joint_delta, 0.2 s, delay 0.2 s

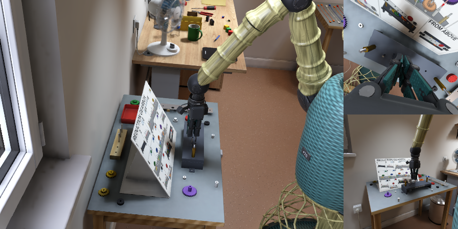R joints 156 -9 -10 127 23 -32 -22, 578 -258 115, 0 0 -100, -5 -100 0, 5. Torso joints 454. Camera 1021 1069 1123, -21 -81 -55, -98 21 7

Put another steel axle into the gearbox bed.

R488494494503525509524495
